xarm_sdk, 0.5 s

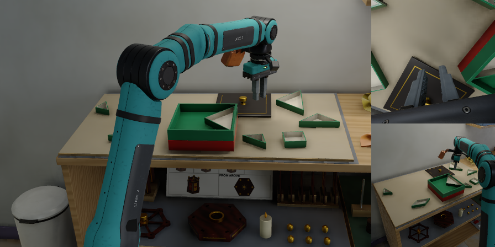R 855 -136 911, 1 3 -100, -88 47 0, 21. Camera -607 -612 1556, 80 42 -43, 43 -90 -6
arm.set_servo_cartesian([854.7, -136.1, 911.4, 179.8, 2.1, -118.2])
arm.set_gripper_position(163)

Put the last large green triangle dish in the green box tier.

arm.set_servo_cartesian([964.9, -189.6, 901.4, 180.1, 0.1, -118.3])
